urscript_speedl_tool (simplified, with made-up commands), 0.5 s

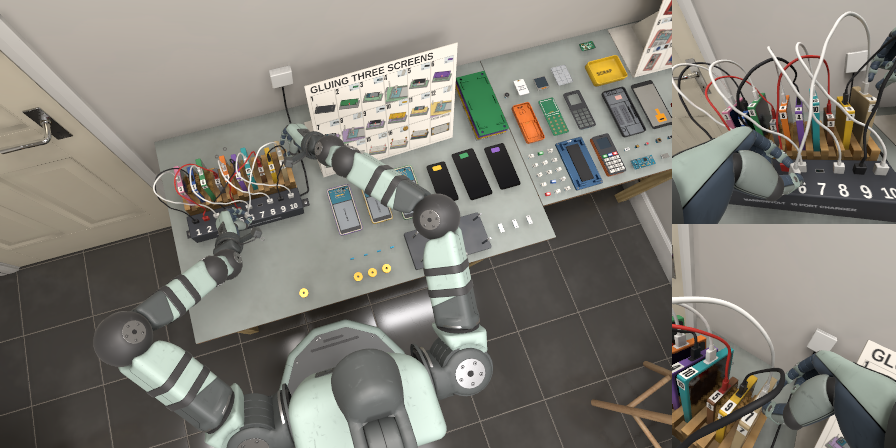R -110 1068 496, -45 89 -9, -28 -5 96, 12, tips 13 22 105, 13 57 105, 5 37 62, -8 34 55. L -212 1125 327, 43 79 45, 73 0 -69, 5, tips 13 -27 105, 13 -51 105, 6 -38 52, -8 -36 47. Base. Camera 1253, 2 96 26, 100 -2 0

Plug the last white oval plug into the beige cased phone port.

right: speedl(in_tool([-0.017, 0.001, -0.018, 0.00, 0.00, 0.00]), a=5)
right: rq_move(216)
right: set_thumb([0.000, 0.000, 0.000])
right: set_index([0.000, 0.000, 0.000])
right: set_middle([0.000, 0.000, 0.000])
right: set_ring([0.000, 0.000, 0.000])
left: speedl(in_tool([0.000, 0.000, 0.000, 0.00, 0.00, 0.00]), a=5)
left: rq_move(255)
left: set_thumb([0.000, 0.000, 0.000])
left: set_index([0.000, 0.000, 0.000])
left: set_middle([0.000, 0.000, 0.000])
left: set_ring([0.000, 0.000, 0.000])
set_base([0.000, 0.000, 0.000])
